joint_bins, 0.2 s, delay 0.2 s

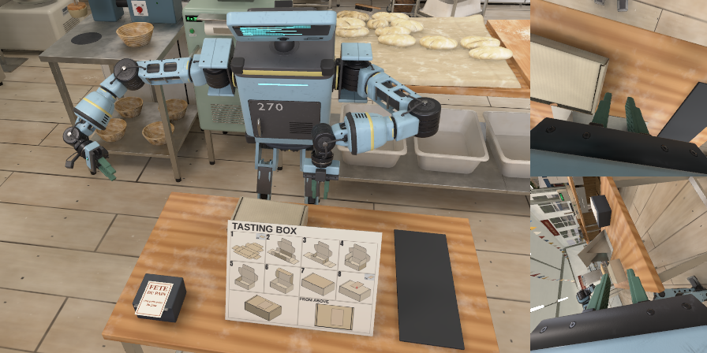R joints 86 92 -104 63 1 79 -31, 368 -595 153, 51 78 -36, -20 -30 -93, 30. L joints 111 40 -97 121 80 -82 79, 425 146 163, 14 -1 -99, 4 100 0, 26. Torso joints 460. Base. Camera 1525 145 1164, -76 -12 -64, -13 99 -4

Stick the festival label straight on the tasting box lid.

128 129 128 129 128 128 128 70 128 128 128 129 128 128 128 59 128 156 108 150
